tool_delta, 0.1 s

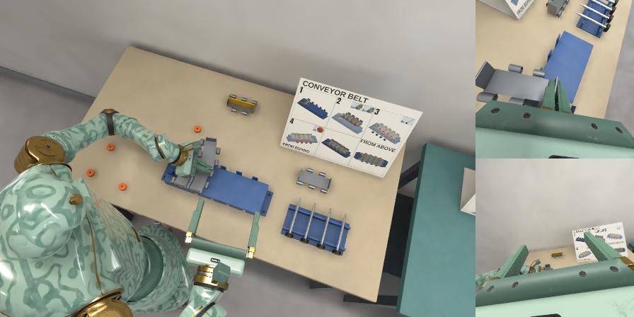R -22 685 157, 22 7 97, 97 2 -22, 110. L -109 1087 401, 64 77 -6, -10 0 -100, 3. Base. Camera 1219, 0 93 38, 100 0 0

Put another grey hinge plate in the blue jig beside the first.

R500500500500500500500 L503553523488498514497 B500500500
